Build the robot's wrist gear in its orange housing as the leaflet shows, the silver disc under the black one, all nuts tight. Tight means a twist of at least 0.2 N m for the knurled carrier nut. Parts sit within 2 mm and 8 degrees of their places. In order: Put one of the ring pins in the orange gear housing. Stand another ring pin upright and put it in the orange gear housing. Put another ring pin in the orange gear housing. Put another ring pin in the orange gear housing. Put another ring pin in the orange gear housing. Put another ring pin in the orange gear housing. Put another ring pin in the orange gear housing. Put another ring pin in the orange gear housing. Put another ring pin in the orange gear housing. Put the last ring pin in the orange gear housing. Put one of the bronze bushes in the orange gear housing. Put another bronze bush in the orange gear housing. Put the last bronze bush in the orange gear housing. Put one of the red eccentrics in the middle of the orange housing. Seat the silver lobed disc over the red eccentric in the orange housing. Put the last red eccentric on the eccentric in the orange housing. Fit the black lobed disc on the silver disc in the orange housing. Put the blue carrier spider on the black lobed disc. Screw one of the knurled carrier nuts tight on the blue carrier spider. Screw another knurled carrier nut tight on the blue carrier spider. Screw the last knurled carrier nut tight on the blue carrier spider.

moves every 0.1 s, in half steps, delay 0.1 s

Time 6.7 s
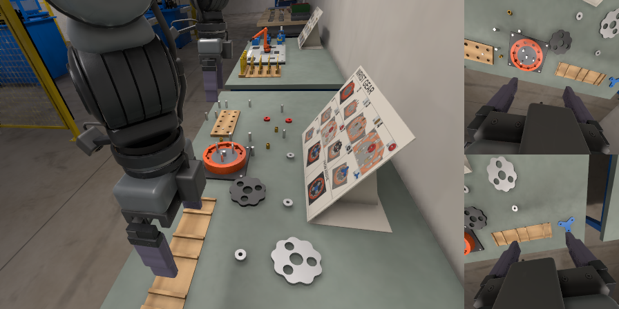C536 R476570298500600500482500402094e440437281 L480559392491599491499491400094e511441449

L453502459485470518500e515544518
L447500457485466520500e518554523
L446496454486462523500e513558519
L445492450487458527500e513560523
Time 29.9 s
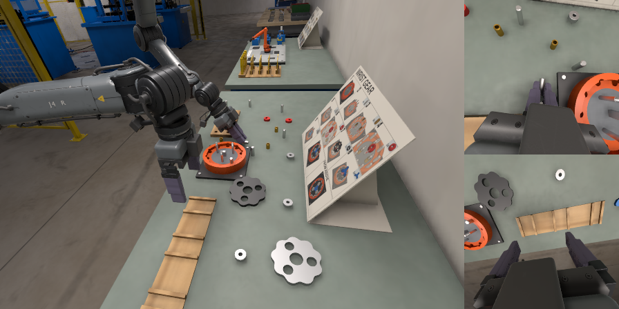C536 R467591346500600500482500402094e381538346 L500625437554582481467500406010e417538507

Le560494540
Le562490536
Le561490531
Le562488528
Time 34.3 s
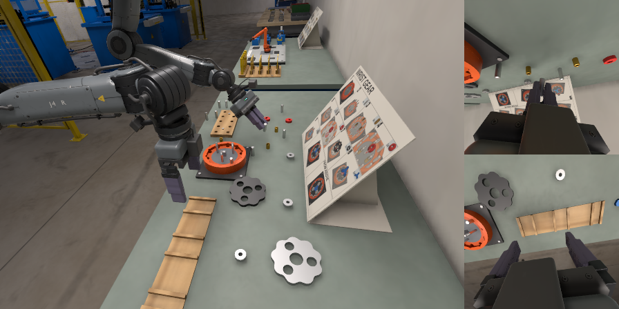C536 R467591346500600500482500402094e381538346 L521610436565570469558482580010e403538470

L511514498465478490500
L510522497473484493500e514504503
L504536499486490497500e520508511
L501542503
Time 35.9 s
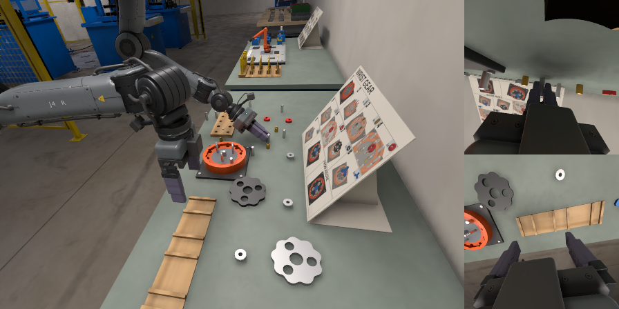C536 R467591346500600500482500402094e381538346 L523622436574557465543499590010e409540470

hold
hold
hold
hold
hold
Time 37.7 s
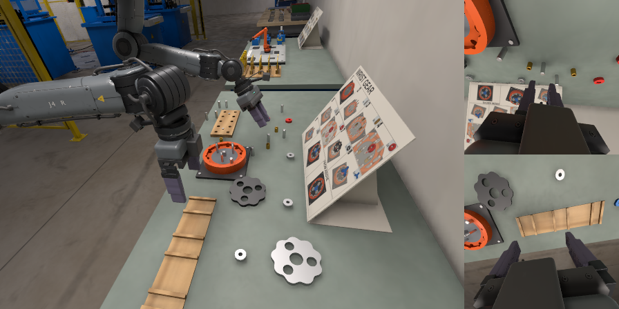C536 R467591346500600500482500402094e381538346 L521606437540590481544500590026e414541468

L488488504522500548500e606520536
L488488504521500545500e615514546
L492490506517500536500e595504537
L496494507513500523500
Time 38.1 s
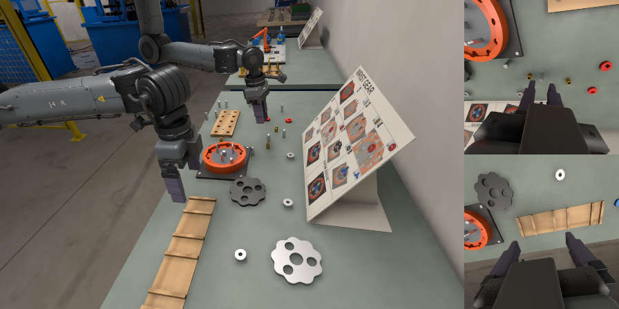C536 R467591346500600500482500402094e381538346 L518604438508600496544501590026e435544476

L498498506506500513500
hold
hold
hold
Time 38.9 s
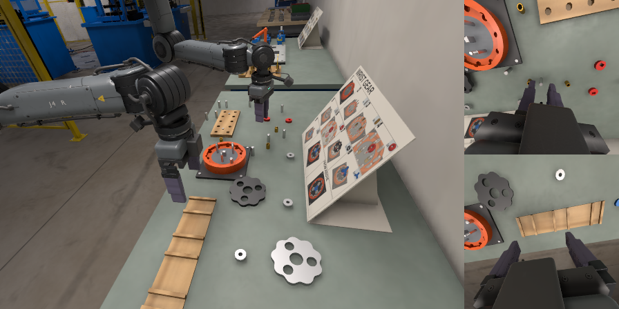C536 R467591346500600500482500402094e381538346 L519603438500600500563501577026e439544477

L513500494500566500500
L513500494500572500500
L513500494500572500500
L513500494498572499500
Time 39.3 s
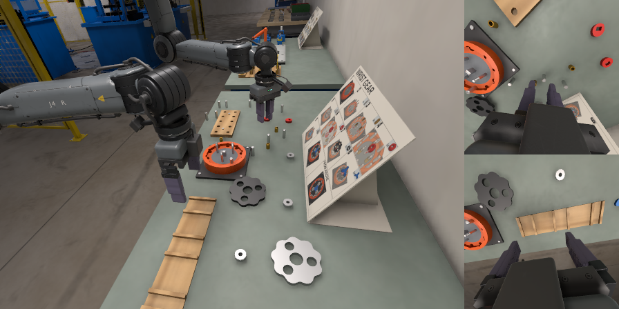C536 R467591346500600500482500402094e381538346 L521603437499600500592501539026e441544476

L513504494498568499500
L510514495500560500500
L508530496500544500500
L505544498500526500500
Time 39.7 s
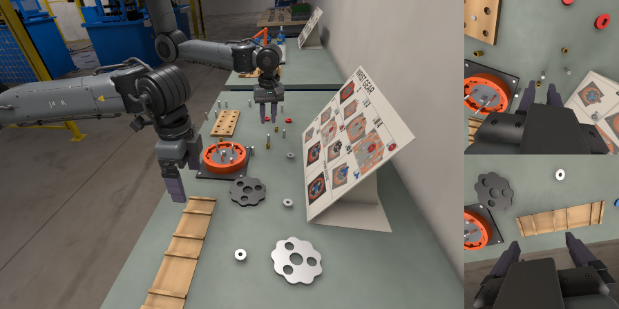C536 R467591346500600500482500402094e381538346 L524608436499600500600501493026e442543474

L501542498498512499500
L500530500
L499516502
hold
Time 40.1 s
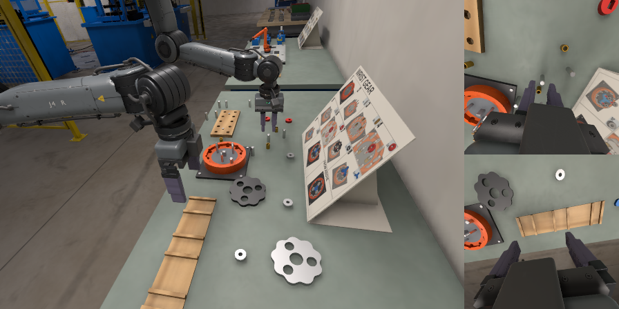C536 R467591346500600500482500402094e381538346 L524614436499600499599500489026e443543473

hold
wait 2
L500506500
L501514498503500499500
L501526498
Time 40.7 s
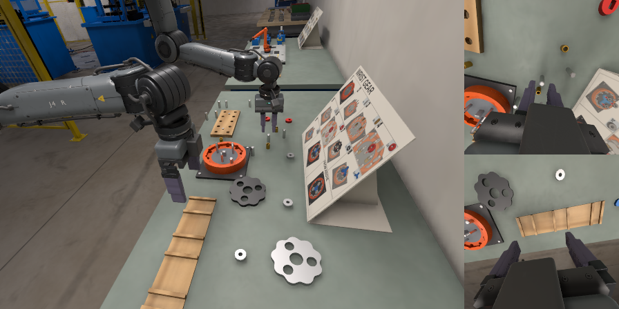C536 R467591346500600500482500402094e381538346 L524615436500600500599500490026e443543473

L503532499
L503526499
L501516498
L500508500
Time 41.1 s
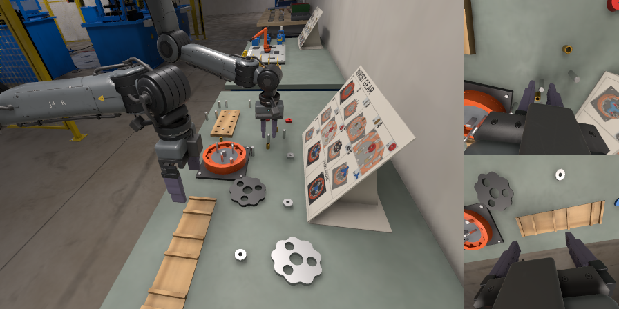C536 R467591346500600500482500402094e381538346 L524621435500600500599500490026e445543472

hold
hold
L500500500500500500473
hold
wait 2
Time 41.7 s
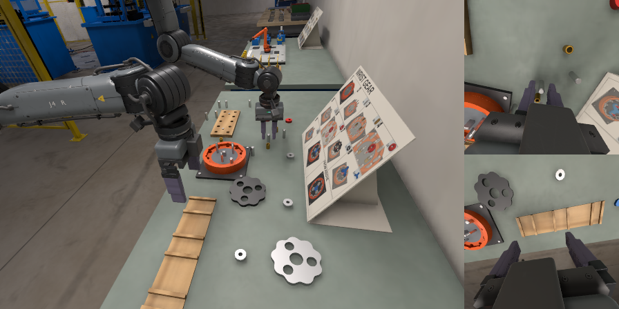C536 R467591346500600500482500402094e381538346 L524621435500600500599500490026e445543472

hold
hold
hold
hold
L493490496
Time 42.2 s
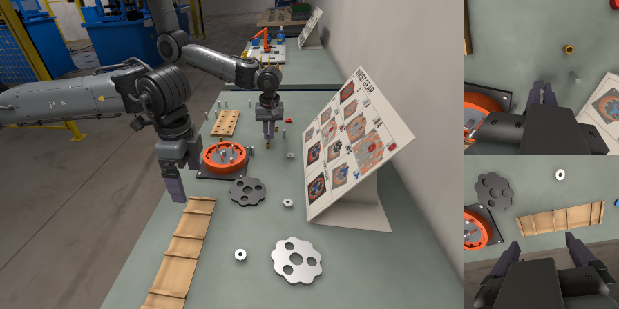C536 R467591346500600500482500402094e381538346 L524621435500600500599500490010e445543472

L483478488
L466462476
L452444467
L442434459
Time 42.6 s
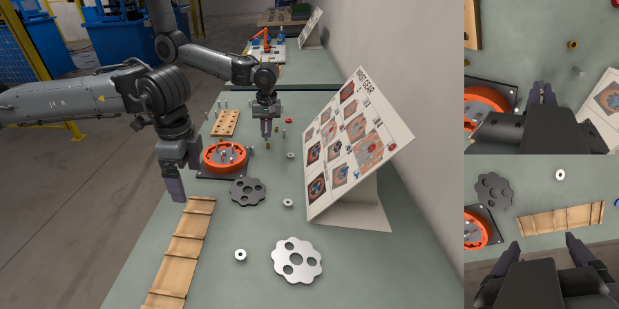C536 R467591346500600500482500402094e381538346 L519614431500600500599500490010e439544475

L435434455
L433446450
L432464451
L432482451
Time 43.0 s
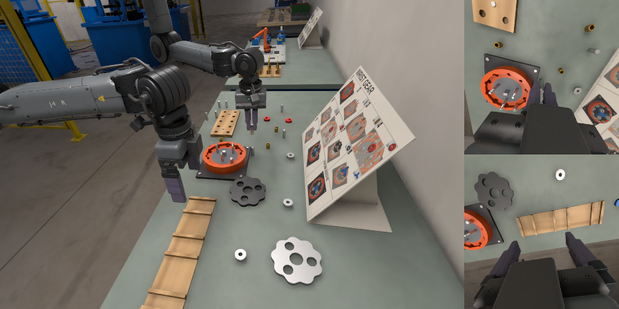C536 R467591346500600500482500402094e381538346 L502601420500600501599500490010e435544480

L432494451
L431500449
L432500451
L434500452
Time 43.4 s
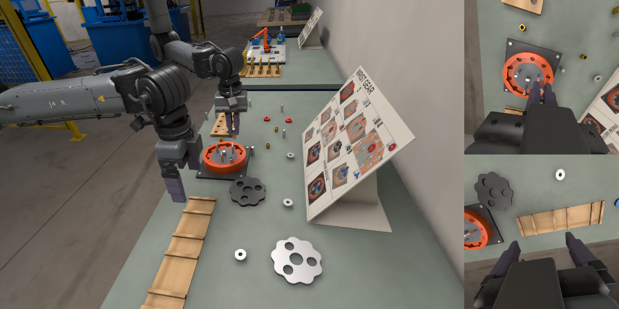C536 R467591346500600500482500402094e381538346 L489600410500600501599500490010e435544481

L436502453
L445510458
L456518468
L473530480
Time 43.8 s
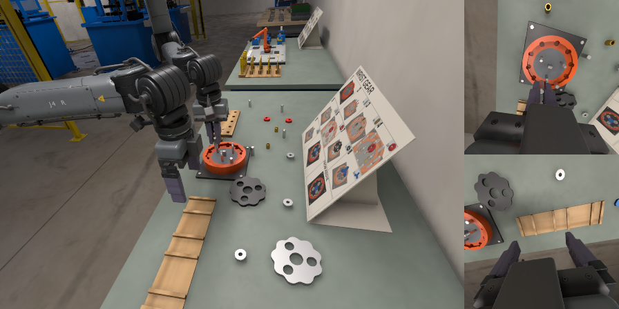C536 R467591346500600500482500402094e381538346 L476601400500600501599500490010e435544480

L486540491
L494532498
L498518499
L501508498
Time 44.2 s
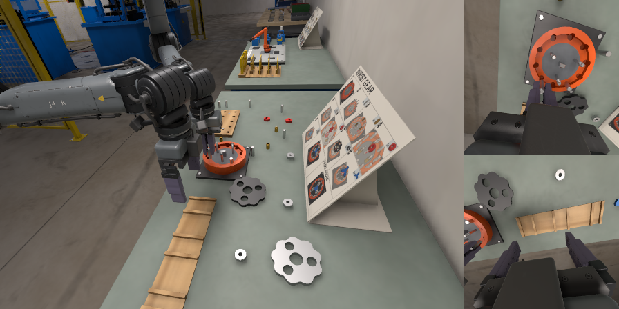C536 R467591346500600500482500402094e381538346 L473608398500600500599500490010e433544478

L500504500
hold
hold
hold
hold
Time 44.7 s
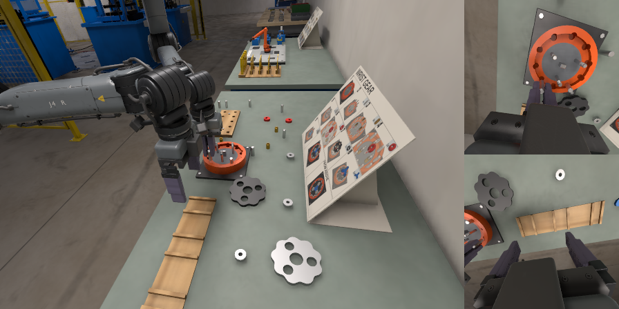C536 R467591346500600500482500402094e381538346 L473609398500600500599500490010e433544478

hold
L502506501
L502514501
L500522500
L499526502e496500501
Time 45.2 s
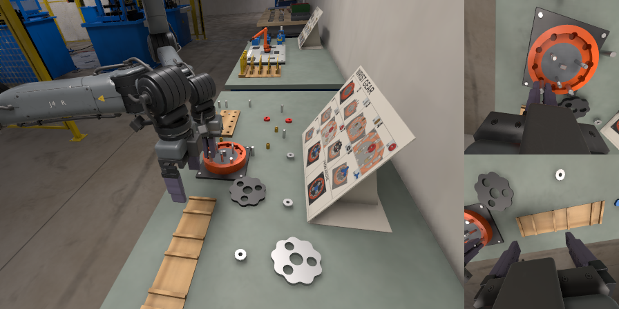C536 R467591346500600500482500402094e381538346 L473613398500600501599500490010e432544477

L500524500e497500501
L500518500
L500510500
hold
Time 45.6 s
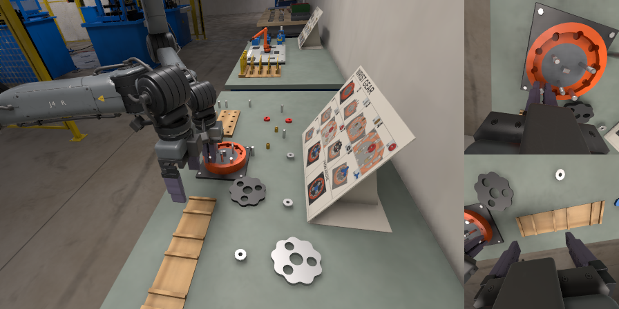C536 R467591346500600500482500402094e381538346 L473616398500600500599500489010e432544476

hold
L500500500500500500511
hold
hold
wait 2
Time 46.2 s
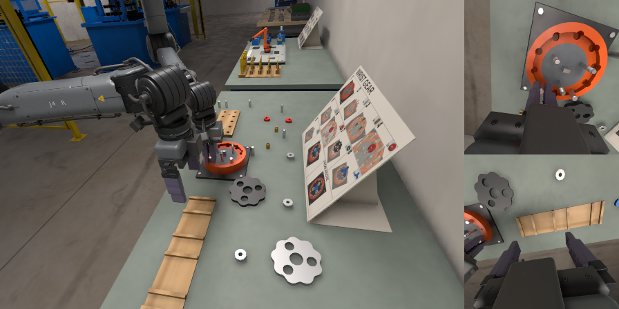C536 R467591346500600500482500402094e381538346 L473616398500600500599500490022e432544477

hold
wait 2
L500486500
L502466501500500500505
L509444505500504500500
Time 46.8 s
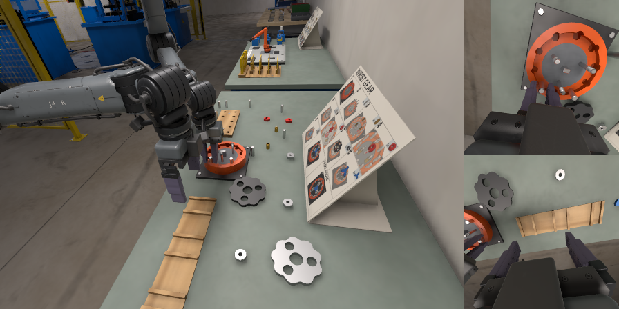C536 R467591346500600500482500402094e381538346 L473614398500600500599500490021e432544477

L521432512500508500500
L545444522500520500500
L571468535500530500500
L586486544500536500500
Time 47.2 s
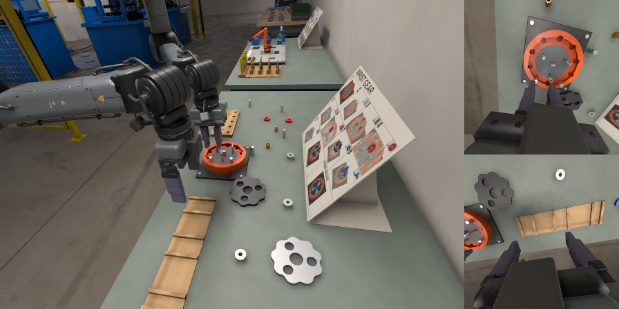C536 R467591346500600500482500402094e381538346 L483601403500600500597500475026e434544480

L592498546500540500500
L593510544500540500500
L587522542500536500500
L563540532500526500500
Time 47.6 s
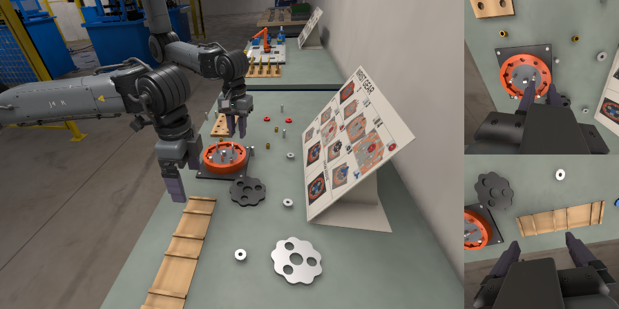C536 R467591346500600500482500402094e381538346 L501602412500600500587500451026e437544475

L538554519500516500500
L516548508500508500500
L506532502
L500516500501500498500
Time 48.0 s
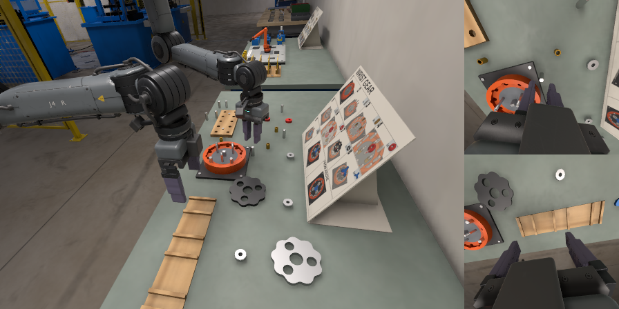C536 R467591346500600500482500402094e381538346 L508612416499600500581500441026e440543473

L500506500
hold
hold
hold
L497508501
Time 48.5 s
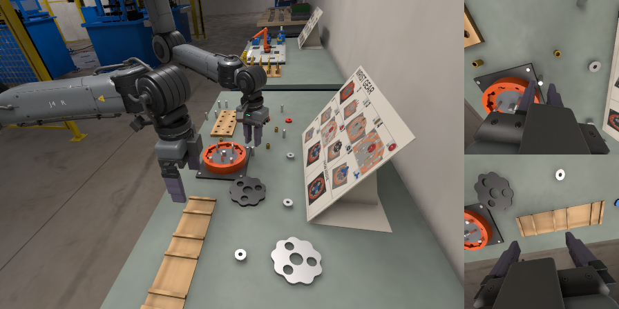C536 R467591346500600500482500402094e381538346 L508613416500600500581500441026e440544474

L497516501
L499526502
L499532502
L499526502
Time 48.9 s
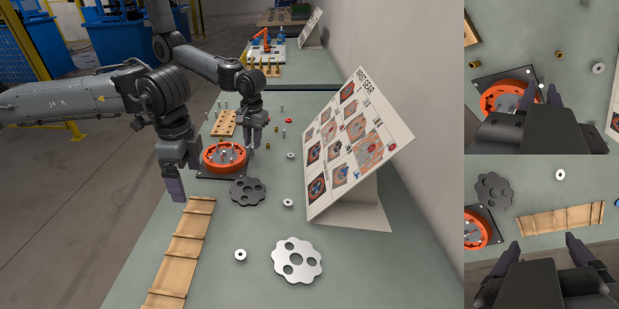C536 R467591346500600500482500402094e381538346 L508618416500600500581500441026e440543473

L500518500
hold
hold
L500500500500502500473
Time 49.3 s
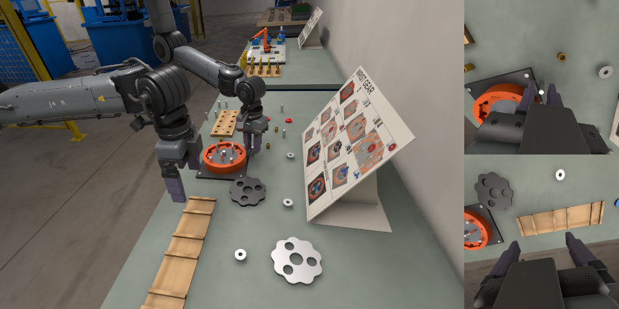C536 R467591346500600500482500402094e381538346 L508621416500600500581500441026e441543473

hold
hold
hold
hold
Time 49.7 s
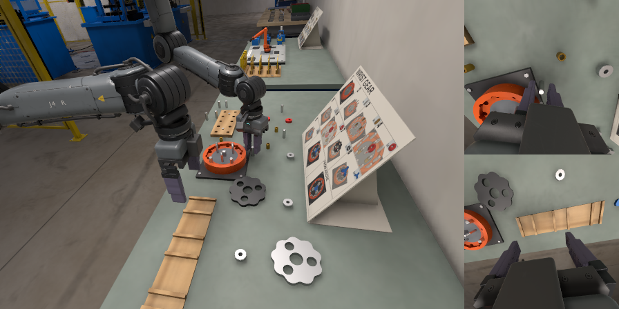C536 R467591346500600500482500402094e381538346 L508621416500600500581500441018e441543473

hold
hold
hold
L500484500
L500462500
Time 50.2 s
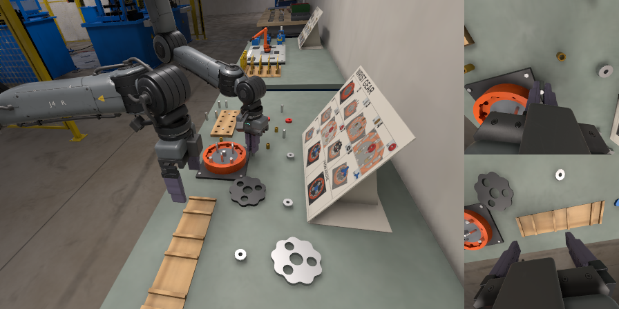C536 R467591346500600500482500402094e381538346 L508621417500600500581500441010e440543473

L500432500
L495410496
L480412485
L460428467
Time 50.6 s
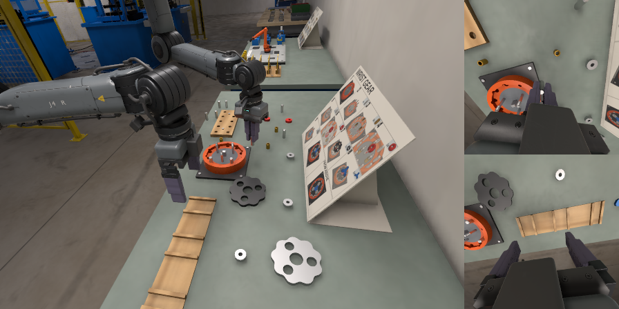C536 R467591346500600500482500402094e381538346 L507605416500600500581499441010e438544475

L438456447
L421482435
L418502432
L423516436
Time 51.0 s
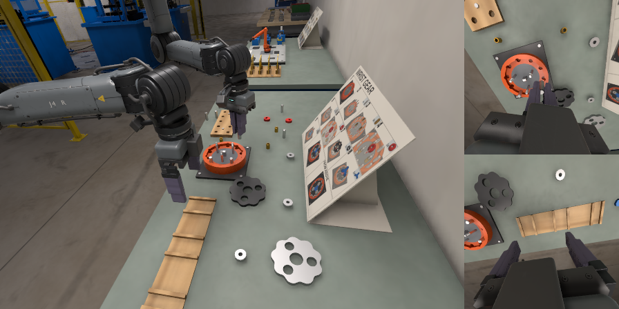C536 R467591346500600500482500402094e381538346 L490597402500600500581500441010e437544475

L441538450
L462556468
L482550485
L494534494
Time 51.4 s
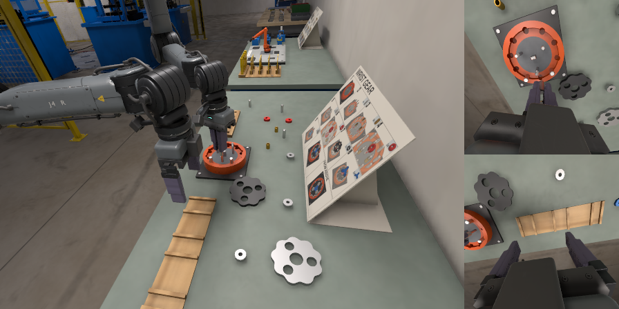C536 R467591346500600500482500402094e381538346 L481606394500600500581500441010e437544472

L500518500
L502504501500498500500
L502500501
hold
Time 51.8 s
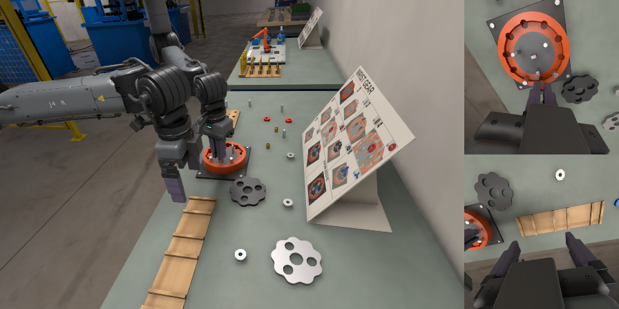C536 R467591346500600500482500402094e381538346 L481609394500600500581500441010e436544472

hold
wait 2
L499506502
L499514504500502500500
L499522502
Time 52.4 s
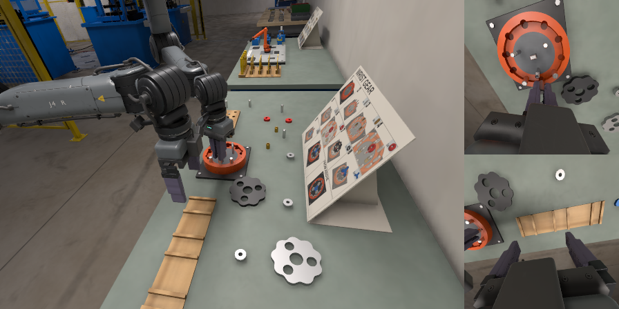C536 R467591346500600500482500402094e381538346 L481611394500600500581500441010e436544472

L500526500
L500522500
L500518500e505500504
L500510500
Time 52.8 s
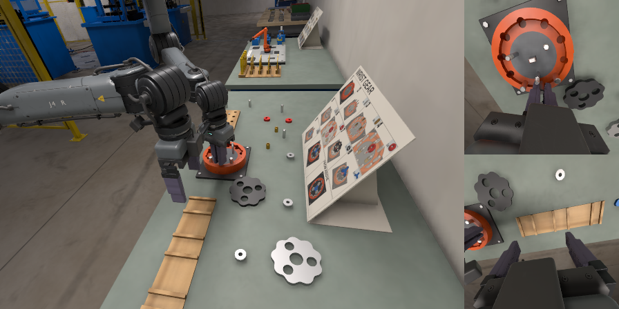C536 R467591346500600500482500402094e381538346 L481616394500600500581500441010e437544472

hold
hold
L500500500500500500511
hold
hold
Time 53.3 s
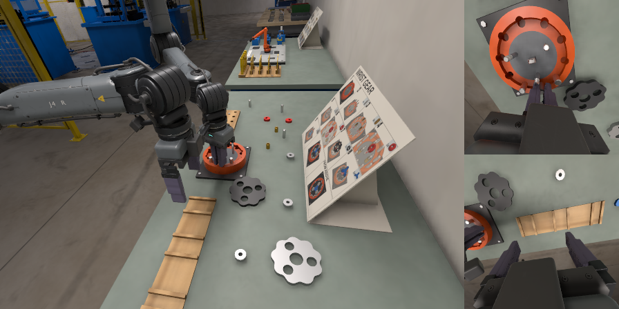C536 R467591346500600500482500402094e381538346 L481616394500600500581500441018e437544472

hold
hold
hold
L500486500
L500470500
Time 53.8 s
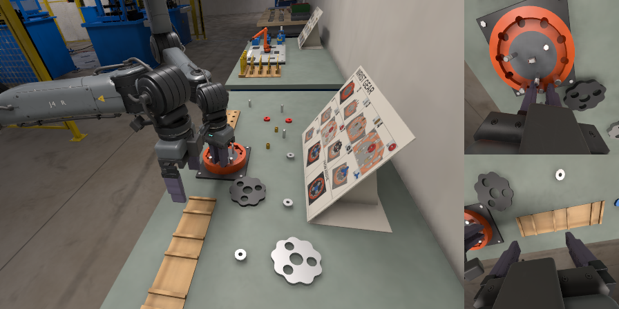C536 R467591346500600500482500402094e381538346 L481615394500600500581500441021e437544472

L499454502
L501444503500500500505
L513458511
L530480523
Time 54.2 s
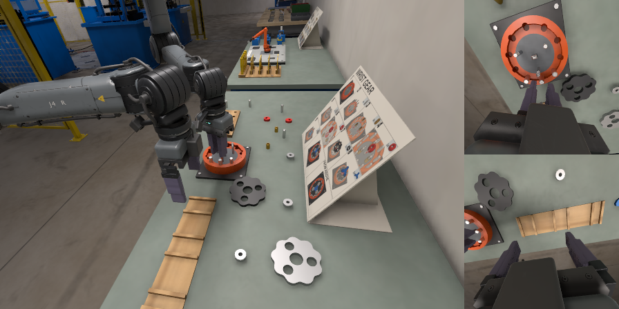C536 R467591346500600500482500402094e381538346 L482605395500600500581500441021e436544474

L552494541
L570498555
L578500562
L580502563
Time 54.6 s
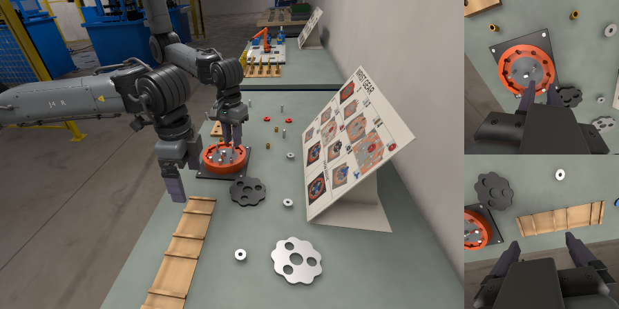C536 R467591346500600500482500402094e381538346 L496604407500600500581500441026e436544475

L582502564
L583500566
L583498566
L582500564
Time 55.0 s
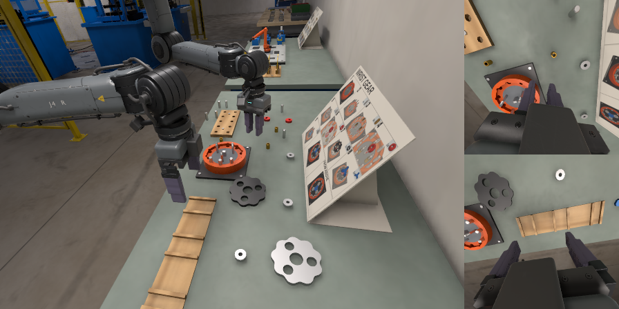C536 R467591346500600500482500402094e381538346 L514604422500600500580500441026e440544473

L582500564
L582500564
L576502562
L570508555
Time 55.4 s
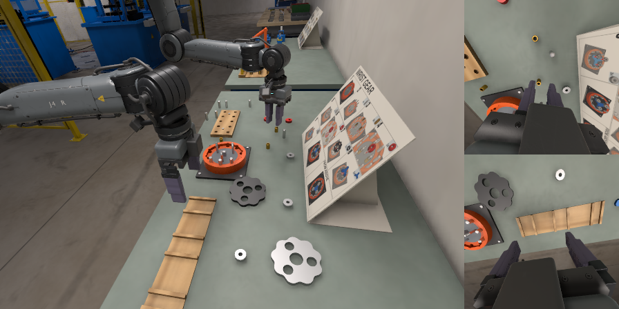C536 R467591346500600500482500402094e381538346 L532604436500600500581500441026e450542472

L550526540
L530540525
L513540513
L505528504
